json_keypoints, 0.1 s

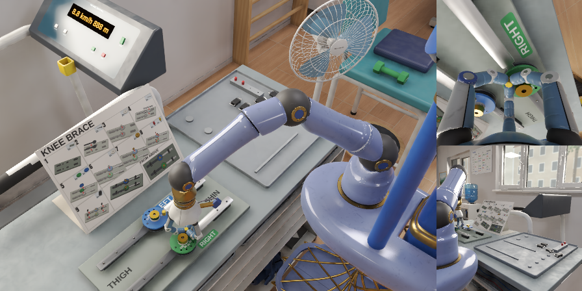R 382 473 53, 0 0 -100, -40 92 0, 6, tips 0 -11 132, 9 5 131, -10 6 132. Base. Camera -129 949 1138, 44 -53 -72, -76 -65 1
{"arm": {"points": [381.8, 473.0, 172.5, 386.9, 461.5, 52.5, 376.5, 485.2, 52.5], "thumb": [0.0, -10.7, 131.6], "index": [9.0, 5.0, 131.3], "middle": [-10.3, 5.7, 131.6]}, "base": [0.0, 0.0, 0.000]}

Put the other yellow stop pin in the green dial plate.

{"arm": {"points": [381.0, 472.5, 171.2, 385.0, 463.7, 51.2, 377.0, 482.1, 51.2], "thumb": [0.0, -7.6, 129.6], "index": [3.3, 1.8, 127.3], "middle": [-4.4, 2.6, 127.9]}, "base": [0.0, -0.3, 0.000]}
